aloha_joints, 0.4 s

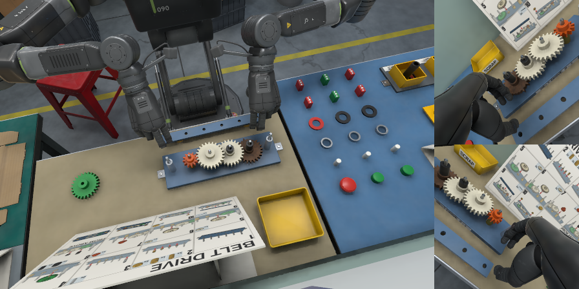R joints 99 45 -87 127 -125 82 -104, 468 -116 84, 0 0 -100, 99 14 0, 39, tips 15 20 124, 24 74 125, 6 74 125, -10 41 63, -22 40 56. L joints 90 48 -80 126 52 -83 69, 478 137 72, 0 0 -100, -99 14 0, 33, tips 15 -23 124, 24 -71 125, 7 -71 125, -10 -41 60, -22 -41 54. Torso joints 180. Base. Camera 838 -23 673, -45 6 -89, 23 97 -5
[1.576, 0.842, -1.395, 2.198, 0.913, -1.441, 1.209, 0.34, 0.015, -0.023, 0.124, 0.024, -0.071, 0.125, 0.007, -0.071, 0.125, -0.010, -0.041, 0.060, -0.022, -0.041, 0.054, 1.724, 0.791, -1.523, 2.220, -2.181, 1.431, -1.821, 0.41, 0.015, 0.020, 0.124, 0.024, 0.074, 0.125, 0.006, 0.074, 0.125, -0.010, 0.041, 0.063, -0.022, 0.040, 0.056, 0.180, 0.000, 0.000, 0.000]

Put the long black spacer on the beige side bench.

[1.657, 0.787, -1.365, 1.971, 1.142, -1.244, 0.761, 0.35, 0.015, -0.023, 0.124, 0.024, -0.071, 0.125, 0.007, -0.071, 0.125, -0.009, -0.039, 0.064, -0.022, -0.040, 0.059, 1.773, 0.842, -1.470, 2.057, -1.975, 1.236, -2.268, 0.41, 0.015, 0.020, 0.124, 0.024, 0.074, 0.125, 0.006, 0.074, 0.125, -0.010, 0.040, 0.065, -0.022, 0.040, 0.059, 0.180, 0.000, 0.000, 0.000]
